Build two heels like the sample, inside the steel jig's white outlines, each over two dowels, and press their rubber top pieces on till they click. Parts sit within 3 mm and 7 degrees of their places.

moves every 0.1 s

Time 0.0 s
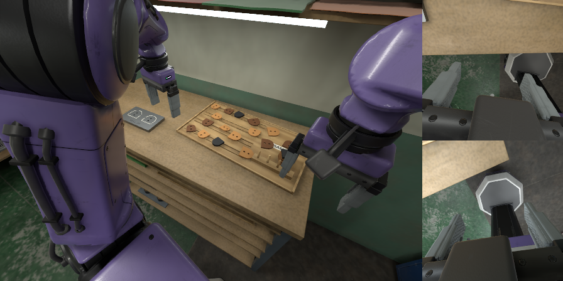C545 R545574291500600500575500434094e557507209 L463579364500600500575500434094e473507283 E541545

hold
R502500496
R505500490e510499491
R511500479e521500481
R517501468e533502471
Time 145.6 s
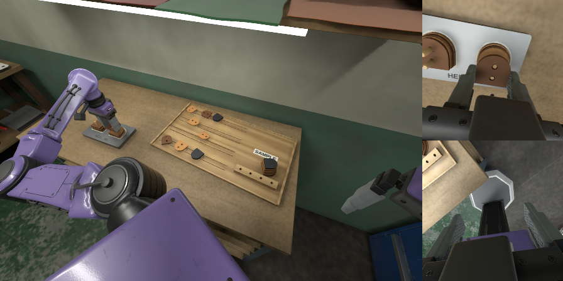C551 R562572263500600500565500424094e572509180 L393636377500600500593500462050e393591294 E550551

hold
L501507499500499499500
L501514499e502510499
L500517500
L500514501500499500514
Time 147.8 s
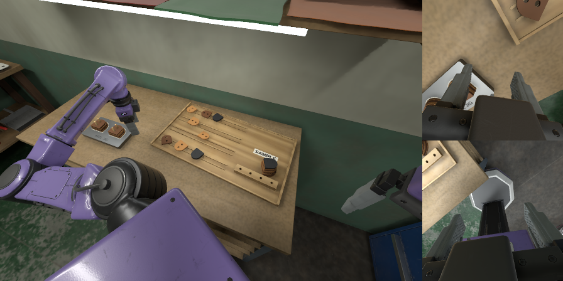C551 R562572263500600500565500424094e572509180 L423630370500600500521500402062e394595294 E550551

L542500492500564500500e508516512
L541500493500564500500e505508512
L539501493500564499500
L538501492500564500500e504502513
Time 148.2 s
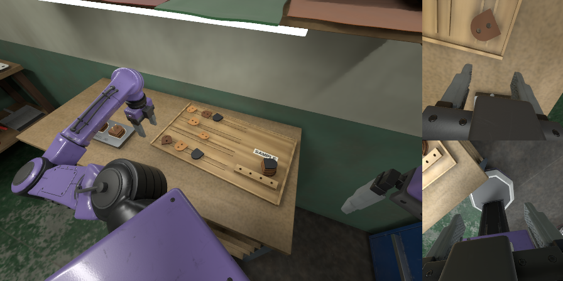C551 R562572263500600500565500424094e572509180 L436630368500600500452500412062e396599298 E550551

L537501493500564500500e505503514
L536501493500564500500
L536501493500564499500
L536502493500564499500e508506516
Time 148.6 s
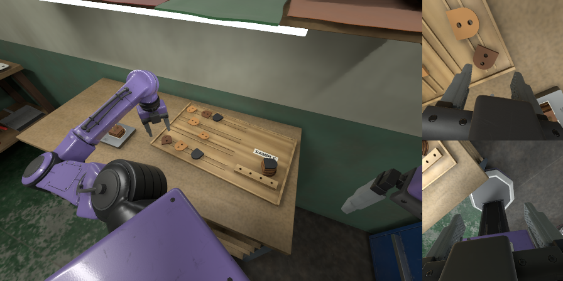C551 R562572263500600500565500424094e572509180 L447631366500600500406500466062e398600303 E550551

L538504492500564499500
L538505492500563500500
L536506492500558500500
L532505492500551500500
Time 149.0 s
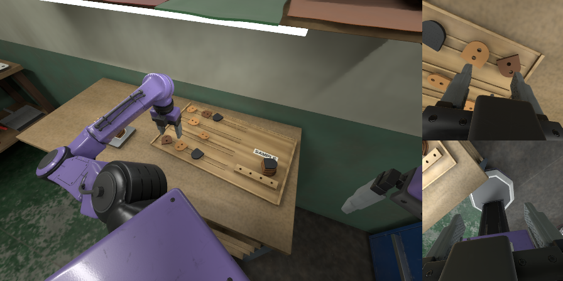C551 R562572263500600500565500424094e572509180 L460632364500600500406500535062e401602309 E550551

L524505494500539500500
L518504495500527499500
L510503497500515499500
hold
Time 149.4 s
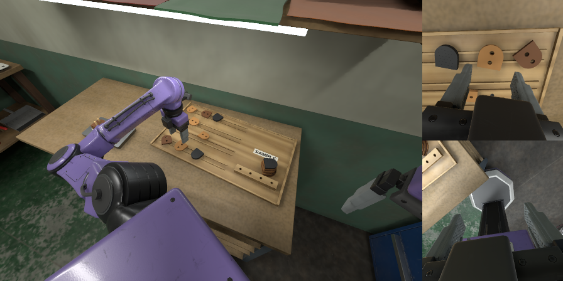C551 R562572263500600500565500424094e572509180 L466634362500600500425500566062e404604312 E550551

hold
hold
hold
L500507499e503508497
L500515499e503512494
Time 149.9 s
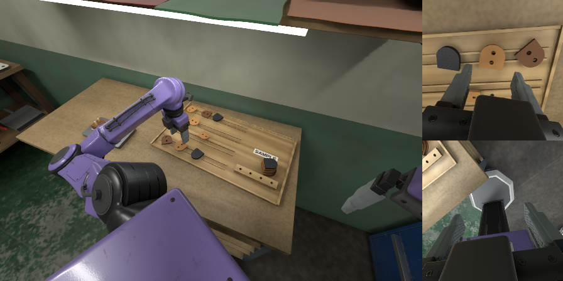C551 R562572263500600500565500424094e572509180 L467634362500600500426500568062e404605312 E550551

L500527498e502513490
L500533499e502513488
L500532499e503513489
L500524500e504513491
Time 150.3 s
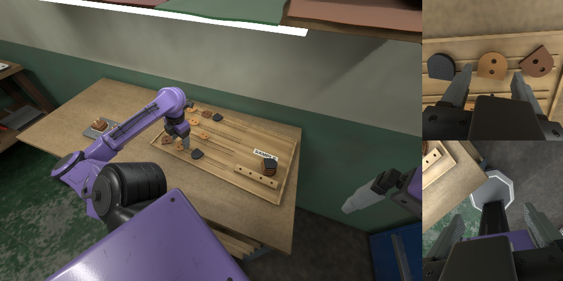C551 R562572263500600500565500424094e572509180 L467644362500600499426500568062e405609309 E550551

L500514500
hold
hold
L500500500500499500460
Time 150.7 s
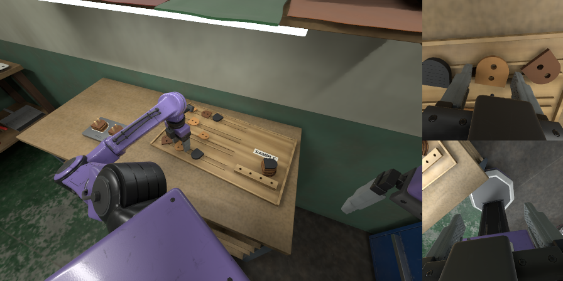C551 R562572263500600500565500424094e572509180 L467647362500600500426500568062e406612307 E550551

L500500500500500500460
L500500500500500500460
L500500500500500500490
L501500499500500500490
L500500499500500500490
hold
L500500500
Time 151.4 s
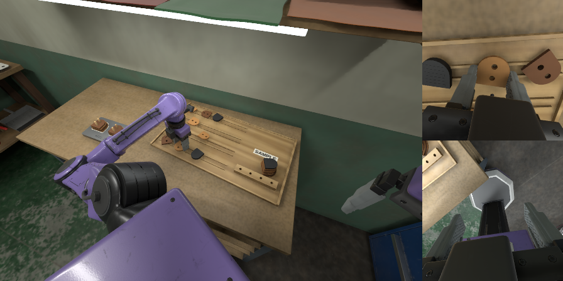C551 R562572263500600500565500424094e572509180 L467647362500600500426500567046e406611307 E550551

hold
hold
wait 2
L500491500
L500480499
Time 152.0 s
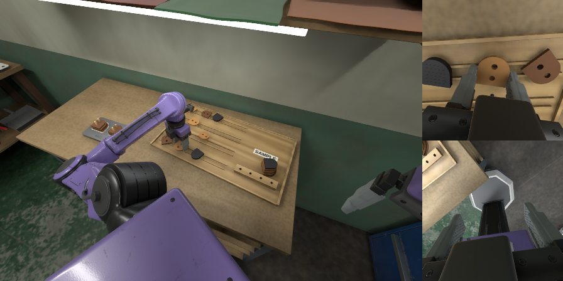C551 R562572263500600500565500424094e572509180 L467646362500600500426501567046e406611308 E550551

L500465500
L499455500500498500500
L490458502500488500500
L479468505499476501500e489479499
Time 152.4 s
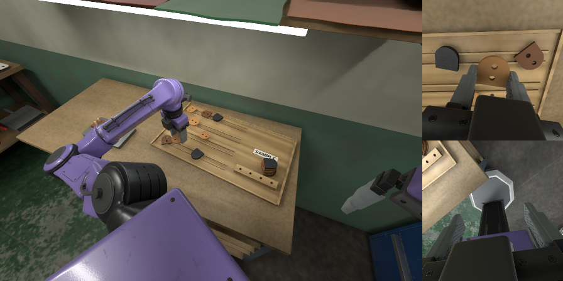C551 R562572263500600500565500424094e572509180 L465633362501600500422500563046e403603311 E550551

L466481508499459500500e488486487
L456490511499447500500e487489480
L451495512500439500500e486490475
L450498512500435501500e487488477
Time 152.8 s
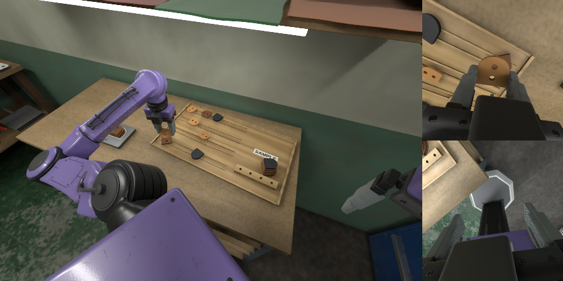C551 R562572263500600500565500424094e572509180 L452630365501600500401501510046e399599306 E550551

L451499512500434501500e489488479
L451500512499434501500
L452500512500434500500
L451500513500434500500
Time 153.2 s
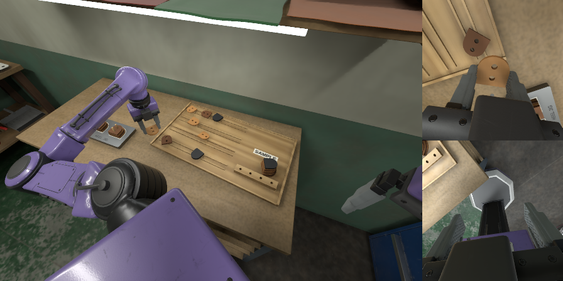C551 R562572263500600500565500424094e572509180 L436630369501600500420501440046e395595299 E550551

L451499513500434500500e493486486
L449499513500434500500e494486488
L447500513500434500500e495487490
L445500515500434500500e496486494
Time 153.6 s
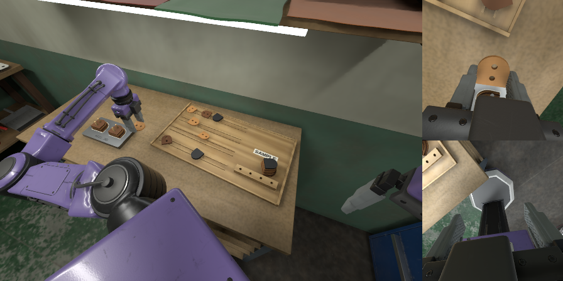C551 R562572263500600500565500424094e572509180 L420630373501600500481500402046e393590295 E550551

L443500515500434500500e497485498
L440500516500434501500e497483499
L436500515500436501500e498484502
L432499515501439501500e499486506
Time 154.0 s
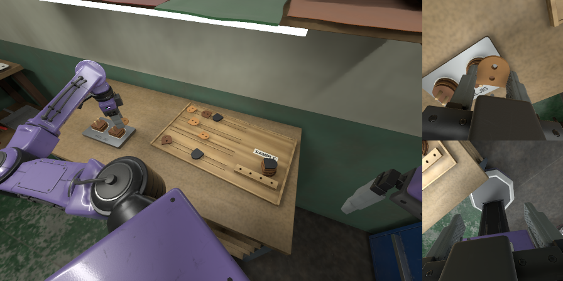C551 R562572263500600500565500424094e572509180 L401630378501600500551500414046e392585295 E550551

L433498515501446501500e501490510
L436498515501454501500
L443501515500464501500
L451504514500473501500
